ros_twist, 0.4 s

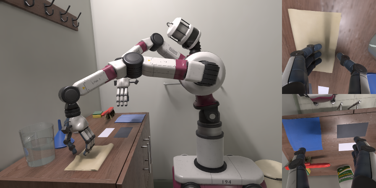R 540 55 153, 0 0 -100, 0 100 0, 126, tips 0 -75 145, 23 74 147, 0 74 147, -23 74 147. L 644 454 30, -9 0 -100, 100 0 -9, 41, tips 0 31 145, 23 -28 146, 0 -28 146, -23 -27 147. Camera 278 1098 344, 15 -98 -14, -99 -14 -7

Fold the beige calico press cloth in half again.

right_twist: {linear: {x: 0.000, y: 0.000, z: 0.000}, angular: {x: 0.00, y: 0.00, z: 0.00}}
right_gripper: {position: 0.126}
right_thumb: {thumb_x: 0.000, thumb_y: 0.000, thumb_z: 0.000}
right_index: {index_x: 0.000, index_y: 0.000, index_z: 0.000}
right_middle: {middle_x: 0.000, middle_y: 0.000, middle_z: 0.000}
right_ring: {ring_x: 0.000, ring_y: 0.000, ring_z: 0.000}
left_twist: {linear: {x: 0.041, y: 0.000, z: 0.010}, angular: {x: 0.01, y: -0.33, z: 0.00}}
left_gripper: {position: 0.044}
left_thumb: {thumb_x: 0.000, thumb_y: -0.002, thumb_z: 0.001}
left_index: {index_x: 0.000, index_y: 0.000, index_z: 0.000}
left_middle: {middle_x: 0.000, middle_y: 0.000, middle_z: 0.000}
left_ring: {ring_x: 0.000, ring_y: 0.000, ring_z: 0.000}
